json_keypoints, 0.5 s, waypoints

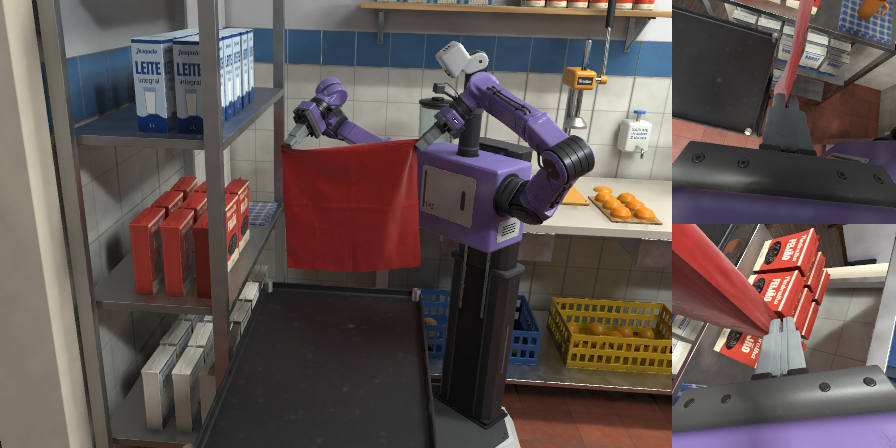R 516 -248 1260, 81 14 -57, 56 9 82, 2. L 271 10 1275, 54 -45 -71, -64 -77 0, 2. Camera 1513 1101 1651, -61 -71 -35, -76 65 3
{"right": {"points": [418.8, -265.1, 1328.0, 509.9, -249.0, 1250.8, 522.1, -247.0, 1268.7]}, "left": {"points": [205.6, 64.2, 1360.3, 263.5, 1.8, 1275.1, 277.5, 18.5, 1275.1]}}

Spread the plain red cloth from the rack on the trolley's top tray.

{"right": {"points": [419.8, -264.6, 1284.3, 510.2, -249.1, 1206.1, 523.9, -246.9, 1226.0]}, "left": {"points": [205.4, 65.7, 1317.3, 262.5, 2.0, 1232.2, 278.1, 20.6, 1232.2]}}
